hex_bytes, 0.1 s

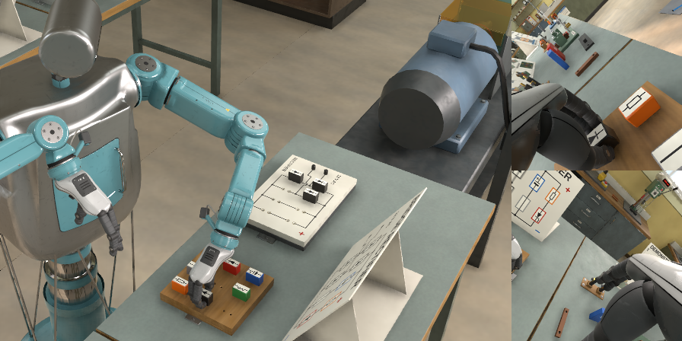R -269 993 1095, 0 100 0, 75 0 -66, 96, tips 15 -12 123, 21 106 124, 4 106 125. L -63 1257 1183, 0 100 0, 51 0 86, 16, tips 15 -32 124, 21 -63 126, 4 -63 126. Base. Camera 1297, 3 60 80, 100 -5 0

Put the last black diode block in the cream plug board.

8008008008008008000008008008008008008008008008008017FD7DA800800800FD380080080080080080080380D804800800800
